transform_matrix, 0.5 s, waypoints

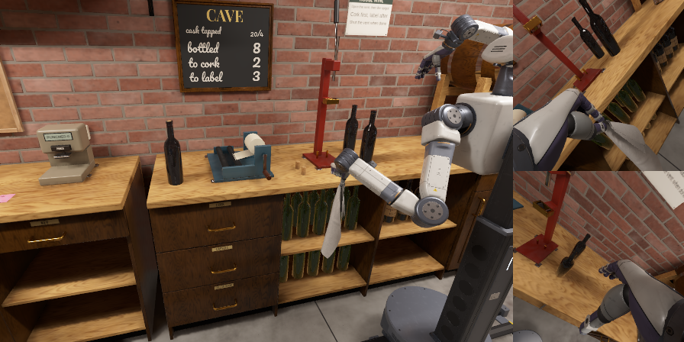R 365 42 1387, 0 0 -100, 100 0 0, 96, tips 15 -12 123, 21 106 124, 4 106 125, -13 107 122, -28 104 102. L 271 466 948, 24 -11 -97, -87 41 -26, 0, tips 14 -38 126, 17 -52 126, 6 -45 63, -10 -43 56, -22 -42 51. Base. Camera -732 1119 1480, 89 -23 -39, -24 -97 1
right matrix: 0.001 1.000 0.000 0.365 1.000 -0.001 0.001 0.042 0.001 0.000 -1.000 1.387; gripper: 0.096; thumb: 0.015 -0.012 0.123; index: 0.021 0.106 0.124; middle: 0.004 0.106 0.125; ring: -0.013 0.107 0.122; little: -0.028 0.104 0.102
left matrix: -0.426 -0.874 0.235 0.271 -0.905 0.411 -0.112 0.466 0.001 -0.260 -0.966 0.948; gripper: 0.000; thumb: 0.014 -0.038 0.126; index: 0.017 -0.052 0.126; middle: 0.006 -0.045 0.063; ring: -0.010 -0.043 0.056; little: -0.022 -0.042 0.051
base: 0.000 0.000 0.000

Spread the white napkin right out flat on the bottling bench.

right matrix: 0.001 1.000 0.000 0.364 1.000 -0.001 0.000 0.042 0.000 0.000 -1.000 1.387
left matrix: -0.426 -0.874 0.235 0.271 -0.905 0.411 -0.112 0.466 0.001 -0.261 -0.965 0.948; thumb: 0.016 -0.053 0.121; index: 0.019 -0.040 0.122; middle: 0.006 -0.044 0.063
base: 0.001 -0.091 -0.001
